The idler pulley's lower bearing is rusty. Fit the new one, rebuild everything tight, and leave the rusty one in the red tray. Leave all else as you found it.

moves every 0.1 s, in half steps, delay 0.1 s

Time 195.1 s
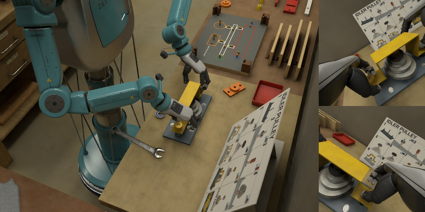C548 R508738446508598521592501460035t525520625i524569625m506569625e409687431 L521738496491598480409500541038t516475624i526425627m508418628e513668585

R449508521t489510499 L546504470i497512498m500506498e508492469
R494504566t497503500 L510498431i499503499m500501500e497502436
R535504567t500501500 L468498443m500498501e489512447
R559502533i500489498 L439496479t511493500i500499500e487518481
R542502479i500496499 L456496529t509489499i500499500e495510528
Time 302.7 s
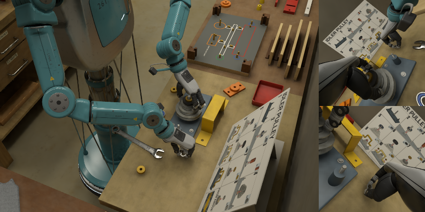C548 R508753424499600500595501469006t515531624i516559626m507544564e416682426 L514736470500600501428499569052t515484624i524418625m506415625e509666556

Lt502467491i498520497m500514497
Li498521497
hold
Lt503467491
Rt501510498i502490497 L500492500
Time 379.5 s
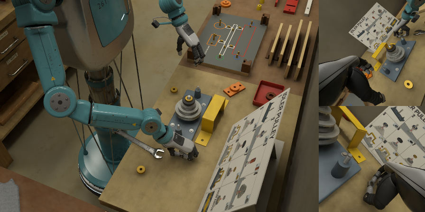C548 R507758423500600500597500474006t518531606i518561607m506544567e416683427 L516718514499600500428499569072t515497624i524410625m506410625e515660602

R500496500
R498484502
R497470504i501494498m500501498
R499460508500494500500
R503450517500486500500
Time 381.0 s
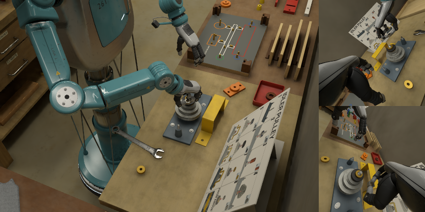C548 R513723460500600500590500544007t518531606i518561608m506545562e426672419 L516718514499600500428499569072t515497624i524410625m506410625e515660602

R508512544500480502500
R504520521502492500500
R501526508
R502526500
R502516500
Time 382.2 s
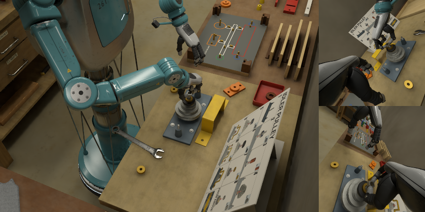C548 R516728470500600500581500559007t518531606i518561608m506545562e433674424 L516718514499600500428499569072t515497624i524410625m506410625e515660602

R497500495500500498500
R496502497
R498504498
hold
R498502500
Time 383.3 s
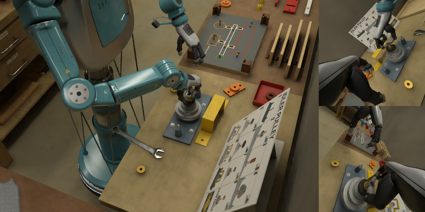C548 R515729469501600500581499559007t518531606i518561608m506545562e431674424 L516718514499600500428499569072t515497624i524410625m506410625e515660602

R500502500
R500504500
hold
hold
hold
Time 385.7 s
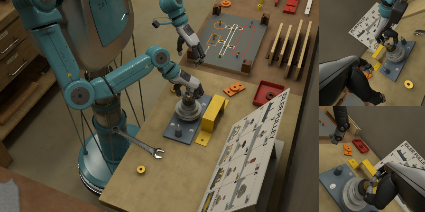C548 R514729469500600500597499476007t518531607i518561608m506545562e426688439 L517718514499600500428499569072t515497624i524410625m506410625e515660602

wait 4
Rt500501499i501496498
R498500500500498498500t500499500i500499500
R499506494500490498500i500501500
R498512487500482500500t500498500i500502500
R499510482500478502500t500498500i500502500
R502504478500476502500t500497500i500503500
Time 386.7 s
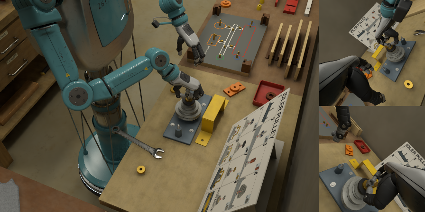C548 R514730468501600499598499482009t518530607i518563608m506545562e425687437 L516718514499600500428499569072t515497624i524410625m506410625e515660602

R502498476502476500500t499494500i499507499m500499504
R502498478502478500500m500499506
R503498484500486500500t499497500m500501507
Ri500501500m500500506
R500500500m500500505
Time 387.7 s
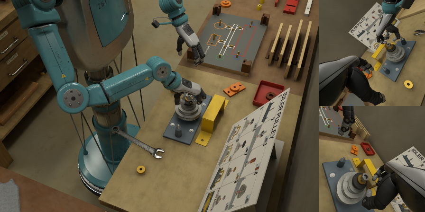C548 R515731462500600500600500502018t517524607i517570607m506543574e424683430 L516718514499600500428499569072t515497624i524410625m506410625e515660602

R506498566i500495500
R476498557t501499499i500500499
R462498518t504503498i500499499m500500499
R464500461t502505498i501496499m500500497
R493500436
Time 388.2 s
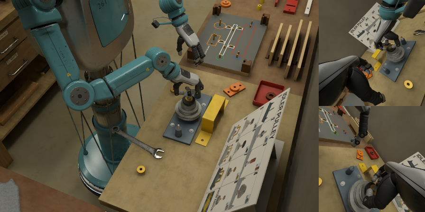C548 R513730474500600499600500502014t517526606i518565607m506543574e425686436 L516718514499600500428499569072t515497624i524410625m506410625e515660602

R521504431t501503501i499500500m500500502
R532504469t500499501i499496498m500500502
R535498533t500502500i500497499m500500499
R508496567t500503499i501495499m500500497e523510531
R474498564t501499500i500501500m500500501
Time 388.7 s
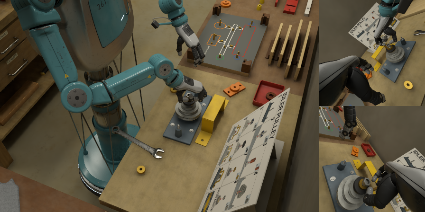C548 R517730467500600500600500502011t516529606i518565607m507543573e428684434 L516718513499600501428499569072t515497624i524410625m506410625e515660602

R463500526t505502499i500501500m500500502
R468508466t502501500i499501501
R495508436m500500501
R523506429i500497500
R535506466i500493498
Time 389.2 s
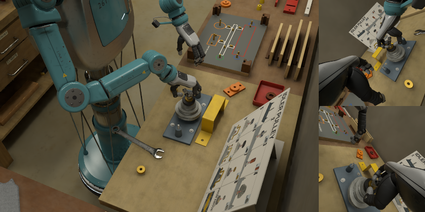C548 R512730470501600500600499503012t517530606i517570609m507543573e424684432 L517718514499600500428499569072t515497624i524410625m506410625e515660602

R535498533
R504498566i500499500
R472498564i500501500
R461496525
R468498466
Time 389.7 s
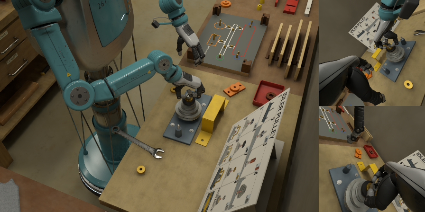C548 R514731473500600500600500502010t516529607i518563608m507543574e427686436 L516718513499600500428499569072t515497624i524410625m506410625e515660602

R495500436
R525502429i500497500
R537506462i500493498e532486494
R537504529i500497499
R511500565
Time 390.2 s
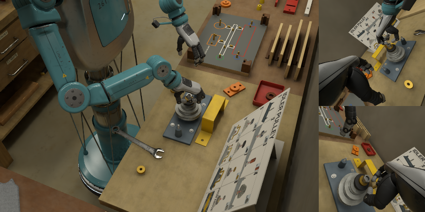C548 R516731464500600500600500502009t517530606i518564608m507543574e426683431 L516718513499600500428499569072t515497624i524410625m506410625e515660602

R480496564
R462496530t507503499
R462500473t505503499
R488502441t501501500
R520504433
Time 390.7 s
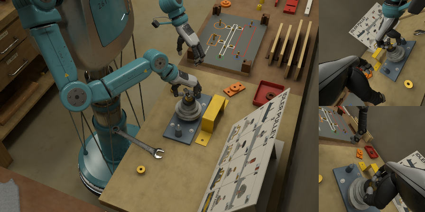C548 R512730472501600500600499503010t518530606i518566608m507543574e424685433 L517718514499600500428499569072t515497624i524410625m506410625e515660602

R535504466
R535498533
R506498566
R476496565
R462496528t505502498
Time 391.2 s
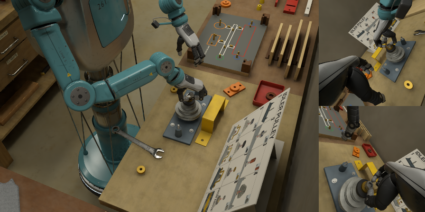C548 R516731469499600499600501501010t512528608i518564607m507543574e428685435 L516718513499600500428499569072t515497624i524410625m506410625e516660602

R464500465t503501499
R492502433t501500500
R524504425e510474469
R541506453
R538504527
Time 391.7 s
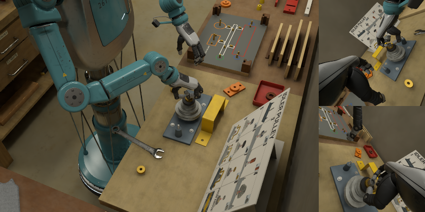C548 R514731466500600499600500502010t518530607i518566608m507543574e424683431 L517718515499600500428499569072t515497624i524410625m506410625e515660602

R510500569
R477498569
R463500534t505501499
R467502470t504501499
R494500434t501501499
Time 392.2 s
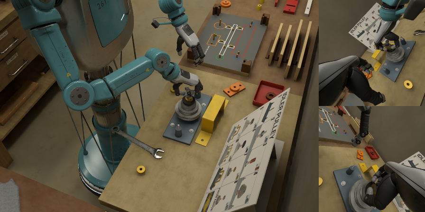C548 R513731474500600500600500502009t517530607i518564607m507543574e426686435 L516718514499600500428499569072t515497624i524410625m506410625e515660602

R521502429i500498500
R535504464
R537498531
R510498567t500500501
R478494565
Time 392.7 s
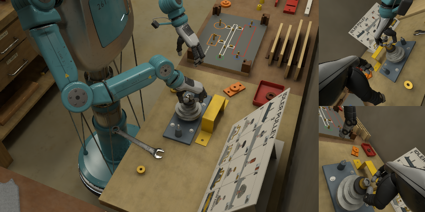C548 R517731466500600499600500502009t516530606i518564608m507543574e428684433 L516718513499600501428499569072t515497624i524410625m506410625e515660602

R461496534t505501500
R466502474t506502499e465492467
R493504436t502500500e481480460
R521506427t501500500
R532510469i500494498
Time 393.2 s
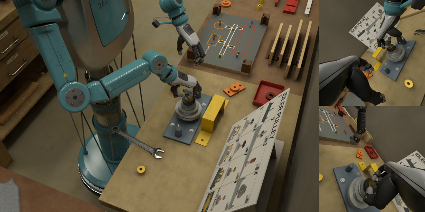C548 R513731470501600500600499503011t518530607i518569610m507543574e424684432 L517718514499600500428499569072t515497624i524410625m506410625e515660602

R536506537i500498499
R510502571
R479498569i499500500
R459500537t508502499
R464498487t509503498
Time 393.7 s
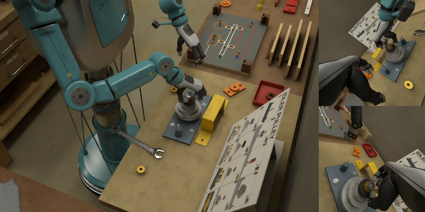C548 R515732471499600499600501501011t508528608i518564608m507543574e427685435 L516718513499600501428499569072t515497624i524410625m506410625e516660602

R493500440t503501499
R518504422i501495498
R533502455i501491497
R533496528i500497499
R508496569i499500500e523510531
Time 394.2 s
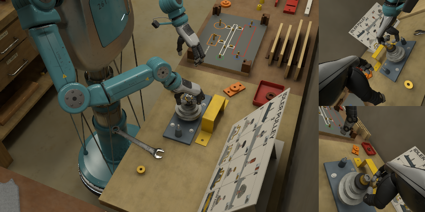C548 R516732464500600500600500502009t518530606i518564608m507543574e426683432 L516718513499600501428499569072t515497624i524410625m506410625e516660602

R476500567t501501500i500501500
R460500529t505502499i500501500
R463502469t504501499
R493500438t501500500
R522504425
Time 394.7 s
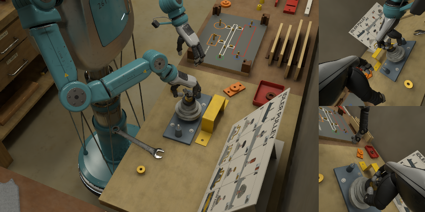C548 R511731472501600501600499503010t517530606i518566608m507543574e424685433 L517718514499600500428499569072t515497624i524410625m506410625e515660602

R520506436i500493498
R508502479i500497499
Ri500499500
hold
R500500500
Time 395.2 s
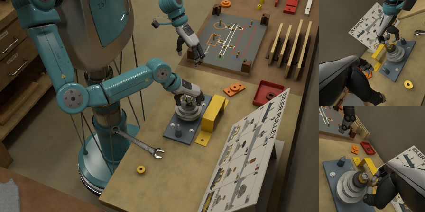C548 R514732462500600500600500502008t518530606i518563607m507543574e424682430 L516718514499600500428499569072t515497624i524410625m506410625e515660602

hold
hold
hold
hold
hold
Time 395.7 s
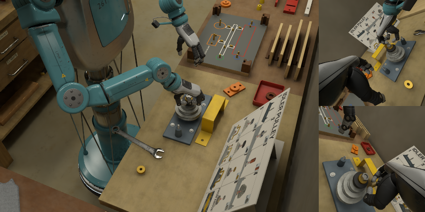C548 R514732462500600500600500502008t518530606i518563608m507543574e424682430 L516718514499600500428499569072t515497624i524410625m506410625e515660602

R517498528
R529496556
R508496569
R480496565
R464496532
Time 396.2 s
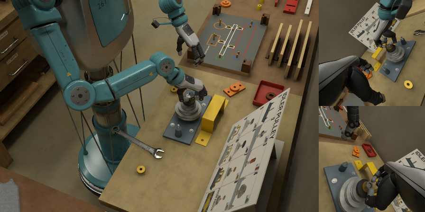C548 R516731469499600499600501501010t511529607i518563608m507543574e428684434 L516718513499600500428499569072t515497624i524410625m506410625e515660602

R465498471t504501499
R491500435t501501500
R523504427e510476469
R548502450t499500500i498502501
R550500481i497507503
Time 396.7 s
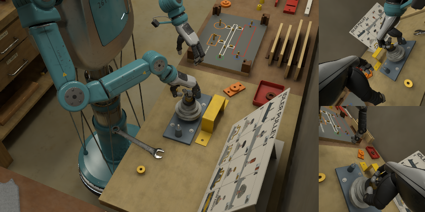C548 R512731472500600502600500505006t518530606i520558605m507543574e425684432 L516718515499600500428500569072t515497624i524410625m506410625e515660602

R521500506i497510504
R483500536i499503501
R466502510t497503499i500499500
R463500469
R493500438
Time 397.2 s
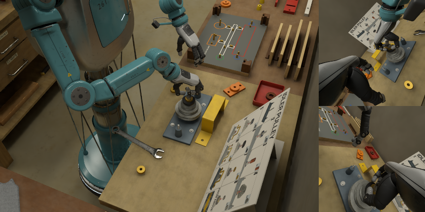C548 R513731474500600499600500502009t517530606i517565608m507543574e426685435 L517718514499600500428499569072t515497624i524410625m506410625e516660602

R525502431t501500500i500498499
R539504462t500499500i500494497
R535500531
R509498565i500499500
R480498565
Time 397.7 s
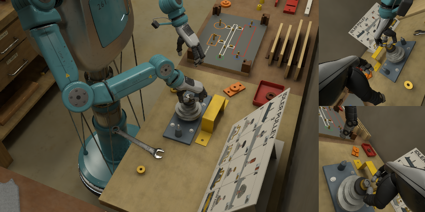C548 R517732467500600499600500502010t515529607i518564607m507543574e428683433 L516718513499600501428499569072t515497624i524410625m506410625e516660602

R468500531t507503499
R468502472e469492470
R493500438
R520502435i500499499
R534504472i500495498
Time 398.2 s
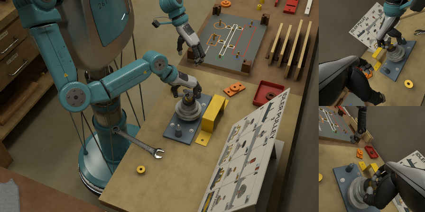C548 R513731470501600500600499503011t518530606i518568609m507543574e425684432 L517718514499600500428499569072t515497624i524410625m506410625e515660602

R537500533
R513498565
R480498565
R463498534t506503499
R467500482t506503500
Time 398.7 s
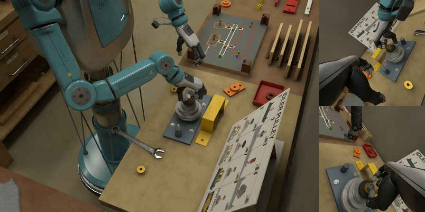C548 R515731472500600500600500502011t512527607i518564608m507543574e428685435 L516718513499600501428499569072t515497624i524410625m506410625e516660602

R492502442t502501500
R518502434t501500500
R530504467
R533498532
R507498564
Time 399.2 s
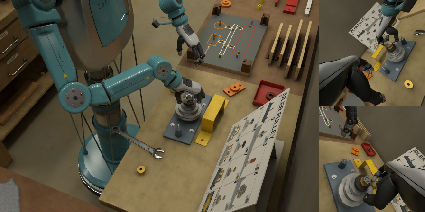C548 R516732465500600500600500502008t518530606i518564608m507543574e426683431 L516718513499600500428499569072t515497624i524410625m506410625e515660602

R477496561t502501500e497512516
R462496530t506502499
R467498472t504501499
R491500437t501500500
R522504425
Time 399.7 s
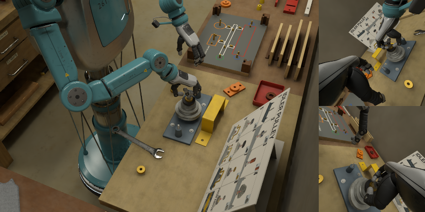C548 R512731473501600501600499503010t517530606i518566609m507543574e424684433 L517718514499600500428499569072t515497624i524410625m506410625e515660602

R538506450
R535502523i499496499
R509498565i500499500
R478496567
R459496533t505502499i500501500
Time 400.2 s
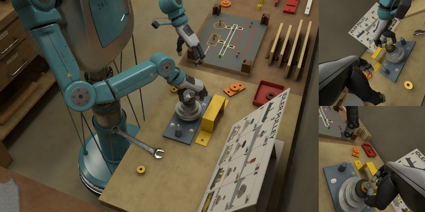C548 R517731468499600499600501501010t512529607i518563608m507543574e429684434 L516718513499600501428499569072t515497624i524410625m506410625e516660602

R464500473t505502499
R493502438
R525502429t501500500
R538504456i499495498
R536502527i499496499
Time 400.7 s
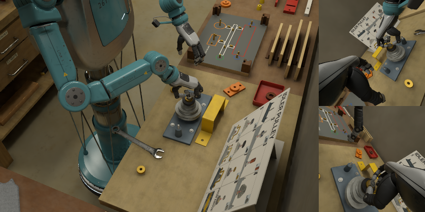C548 R514731467500600499600500502010t518531606i518567609m507543574e425683431 L517718515499600500428499569072t515497624i524410625m506410625e515660602

R507502564i500499500e523510531
R477500569e496514520
R461500534
R465504471t505502499
R489504437t501501500
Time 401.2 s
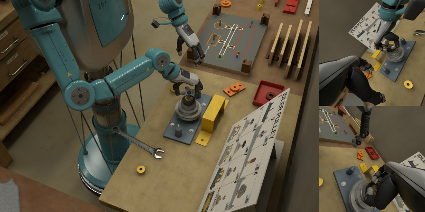C548 R513731475500600500600500502009t517530607i518564608m507543574e426685434 L516718514499600500428499569072t515497624i524410625m506410625e515660602

R520504433
R541504455t499500500
R546500484i497502501
R518498511
R484500546
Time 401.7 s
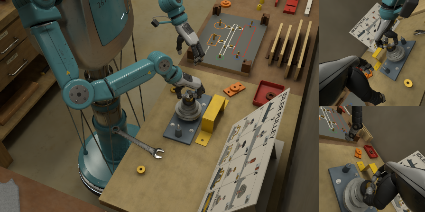C548 R516731470499600499600501503010t519528607i518563607m507543574e428683434 L516718514499600500428500569072t515497624i524410625m506410625e515660602

R468500519
R465498469
R492500430
R526504421i500499499
R547504443i499498499
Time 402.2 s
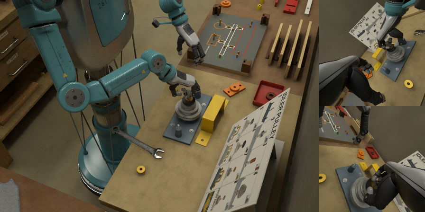C548 R511731473500600502600499504009t517530606i519565608m507543574e424684432 L516718514499600500428499569072t515497624i524410625m506410625e515660602

R501502492502500500500i498502501 B500500500
R489504494i498505503
R490506508
hold
R495504503500500502500i500497500
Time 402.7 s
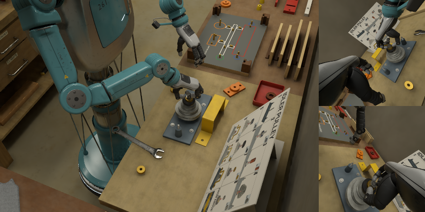C548 R514731471500600503600500506010t517530606i517566608m507543574e425684432 L517718513499600501428499569072t515497624i524410625m506410625e515660602

R496506499i500496499
Ri500495499
R500500500500500500500
Ri500495499
R498500500i501495499
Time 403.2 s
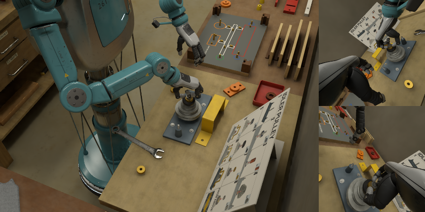C548 R514731471500600503600500506009t517530606i517565608m507543574e425684432 L517718514499600500428499569072t515497624i524410625m506410625e515660602

Ri501495498
hold
R496502501t500494500i500501498
R494504501t499491500i499506498
R494506501500500502500i499507498
Ri499506499
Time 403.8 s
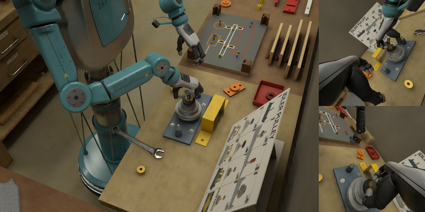C548 R513732471500600503600500506017t517524606i517569607m507543574e425684432 L517718514499600500428499569072t515497624i524410625m506410625e515660602

Ri499504500
Rt500499500
R500490500i499502501
R498468502i500500501
R494450497i500499501
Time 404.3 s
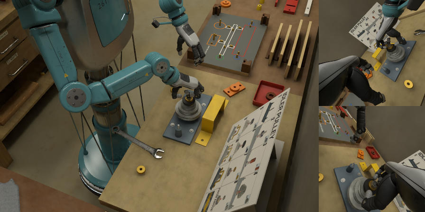C548 R513730471499600503600501506023t517521606i516574607m507543574e425684432 L517718514499600500428499569072t515497624i524410625m506410625e515660602

R488440490500502500500
R470448476498508500500
R438470458498514500500
R415496444498520502500
R408516437498522502500
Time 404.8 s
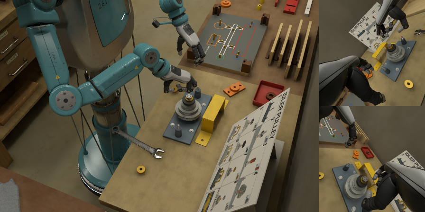C548 R503719465500600502600500499022t517521606i517573608m507543574e420681426 L517718514499600500428499569072t515497624i524410625m506410625e515660602

R412530437498522502500
R416534436498522502500
R425532442498520502500
R439526452498516502500e439466479
R459518468498510500500
